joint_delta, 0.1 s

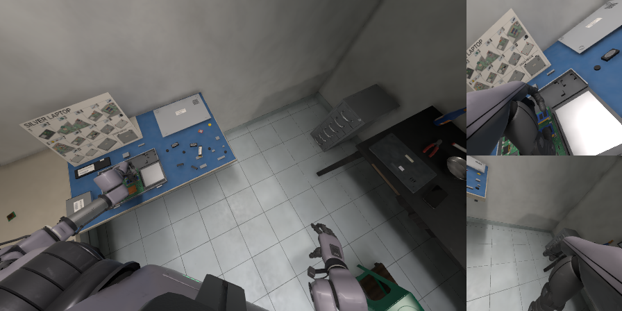R joints -52 27 136 1 -46 27, 230 -330 976, 0 0 -100, 100 0 0, 96, tips 15 -12 123, 26 105 124, 5 106 125, -16 106 122, -40 102 103. L joints -43 53 97 6 -43 88, 240 590 889, -8 -7 -99, -62 -78 10, 17, tips 16 -24 109, 23 -68 110, 5 -44 74, -11 -40 66, -27 -38 60. Torso joints 622. Base. Head 19 69. Camera 213 18 1709, 34 12 -93, 32 -95 0

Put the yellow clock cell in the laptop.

R503496501502496495500 L500502500503500499499t500500500i500500500m500500501r500500501l500500501 B544527501
